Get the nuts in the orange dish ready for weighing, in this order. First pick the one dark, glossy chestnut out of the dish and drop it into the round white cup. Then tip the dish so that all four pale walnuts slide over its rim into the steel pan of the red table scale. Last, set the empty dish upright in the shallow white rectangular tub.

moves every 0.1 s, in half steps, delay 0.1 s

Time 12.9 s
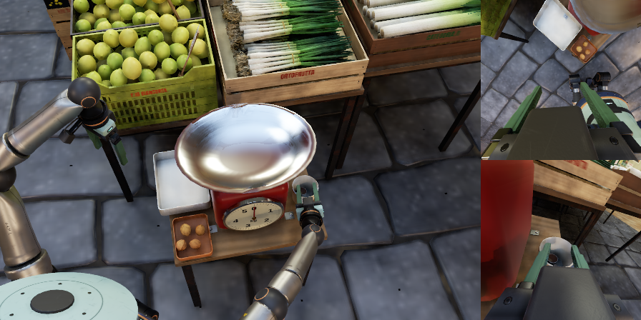C557 R553831443505537593598479503042e515786330 L413744417500600500583500444080e359718386

R499476482500498500500 L487538506508506489496
R499466468500496502500e553454451 L483548509512508484500
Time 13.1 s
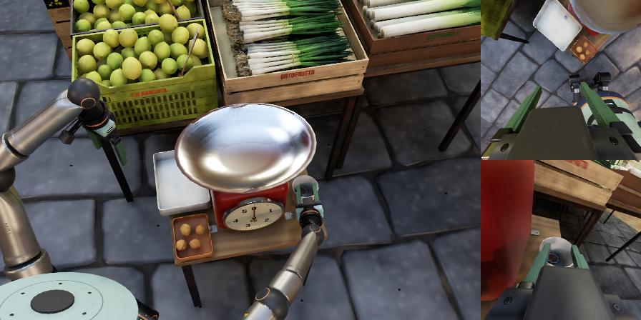C557 R553829442505537593598479503042e519780327 L412747418503600503581500442080e353720387

R495470456501492504500e553456439 L483552511513510482496
R494466438501488506500 L479562511517512479500
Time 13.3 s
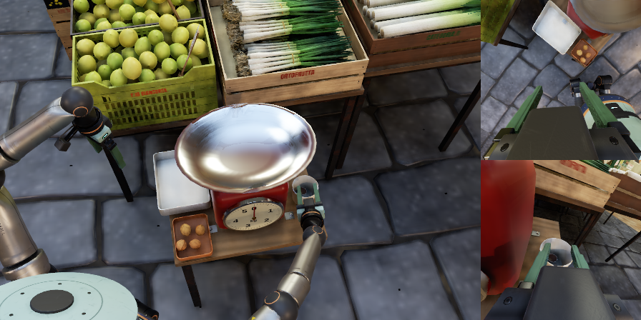C557 R553826438503537593598480505042e526776320 L410753419509599507579497439073e345725387

R491466427501484508500 L476570512518514475496
R491472416502482510500 L476576512518516475500
